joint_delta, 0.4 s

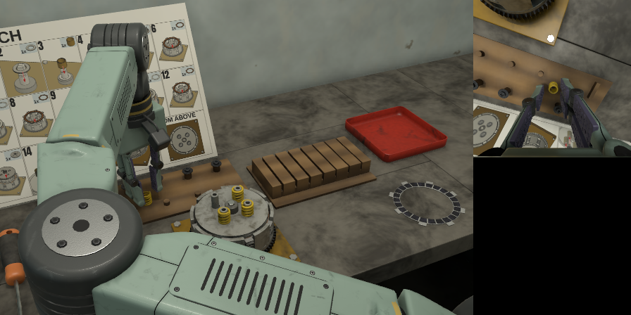R joints -52 98 85 82 83 96 140, 799 103 42, 0 0 -100, -17 99 0, 30. Torso joints 570. Base. Camera 167 286 538, 71 -41 -57, -51 -86 -3

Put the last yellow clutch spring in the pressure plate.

R494494504509506492498500 B500500500
